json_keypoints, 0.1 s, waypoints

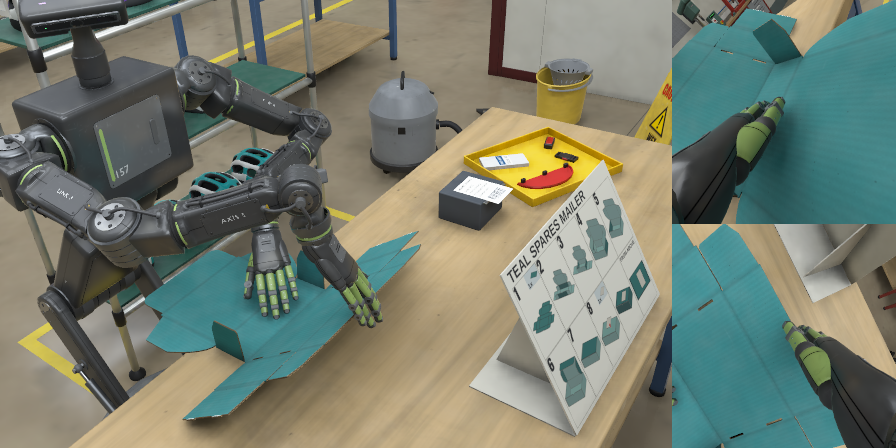R 592 -51 1012, -40 -19 -90, 81 38 -44, 30, tips 56 104 75, 27 144 97, 4 153 102, -17 142 101, -40 123 85. L 349 63 830, 6 -5 -100, -71 70 -7, 31, tips 56 -104 74, 27 -143 97, 5 -155 100, -18 -145 97, -40 -123 85. Base. Camera 1196 -746 1768, -52 65 -55, 81 59 -7
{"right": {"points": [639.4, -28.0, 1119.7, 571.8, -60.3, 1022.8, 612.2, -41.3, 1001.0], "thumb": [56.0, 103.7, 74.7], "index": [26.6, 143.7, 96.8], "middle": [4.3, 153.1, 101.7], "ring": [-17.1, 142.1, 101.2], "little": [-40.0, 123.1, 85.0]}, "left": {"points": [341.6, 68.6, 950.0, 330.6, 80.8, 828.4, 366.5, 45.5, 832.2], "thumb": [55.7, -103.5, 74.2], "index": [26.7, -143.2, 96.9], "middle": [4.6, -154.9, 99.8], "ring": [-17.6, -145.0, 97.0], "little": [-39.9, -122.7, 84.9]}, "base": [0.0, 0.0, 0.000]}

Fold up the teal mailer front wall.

{"right": {"points": [629.3, -25.9, 1127.5, 561.9, -58.0, 1030.5, 601.8, -39.2, 1008.9], "thumb": [56.0, 103.9, 74.8], "index": [26.5, 142.3, 98.1], "ring": [-17.4, 145.0, 97.2], "little": [-40.1, 122.2, 85.0]}, "left": {"points": [346.1, 67.4, 940.1, 334.0, 79.7, 819.9, 360.3, 54.2, 820.2], "thumb": [55.7, -103.5, 74.1], "index": [26.7, -141.3, 98.5], "middle": [2.5, -138.2, 115.4], "ring": [-17.6, -144.4, 97.8], "little": [-39.5, -123.3, 85.5]}, "base": [0.3, -0.1, 0.000]}
